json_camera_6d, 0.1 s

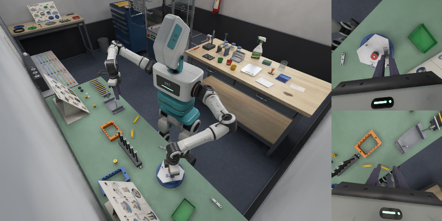R -347 -109 1270, 0 70 71, 10 -71 70, 43. L 36 372 1007, 0 71 71, 17 70 -70, 13. Base. Camera 1935, 0 -70 -71
{"right": {"position": [-0.347, -0.109, 1.270], "rotation": [-0.995, -0.072, 0.076, 0.104, -0.708, 0.699], "gripper": 0.043}, "left": {"position": [0.036, 0.372, 1.007], "rotation": [0.985, -0.122, 0.124, 0.174, 0.697, -0.695], "gripper": 0.013}, "base": [0.000, 0.000, 0.000]}

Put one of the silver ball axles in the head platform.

{"right": {"position": [-0.347, -0.109, 1.271], "rotation": [-0.995, -0.072, 0.075, 0.104, -0.708, 0.698], "gripper": 0.043}, "left": {"position": [0.039, 0.376, 1.009], "rotation": [0.982, -0.133, 0.137, 0.191, 0.697, -0.691], "gripper": 0.000}, "base": [0.000, 0.000, 0.000]}
